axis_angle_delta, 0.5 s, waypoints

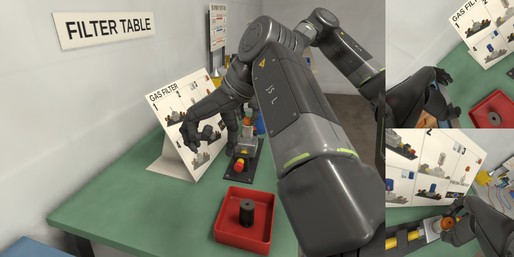R 466 -115 148, 0 0 -100, 75 -67 0, 39, tips 15 20 124, 24 74 125, 6 74 125, -10 40 66, -21 39 59. L 479 216 217, 0 0 -100, -100 9 0, 60, tips 15 -10 124, 24 -84 125, 7 -84 125, -10 -40 66, -21 -39 60. Base. Camera 337 622 459, 37 -83 -42, -92 -38 -5

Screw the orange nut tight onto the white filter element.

right position: 0.0 -0.1 0.0; rotation: 0.01 0.00 1.00 62.3; gripper: 3.9; thumb: 0.0 0.0 0.0; index: 0.0 0.0 0.0; ring: 0.0 0.0 0.0; little: 0.0 0.0 -0.1
left position: 0.0 -0.1 0.0; rotation: 0.96 0.08 0.26 0.1; thumb: 0.0 0.0 0.0; index: 0.0 0.0 0.0; middle: 0.0 0.0 0.0; ring: 0.0 0.0 -0.1; little: 0.0 0.0 0.0
base: 0.0 0.0 0.0
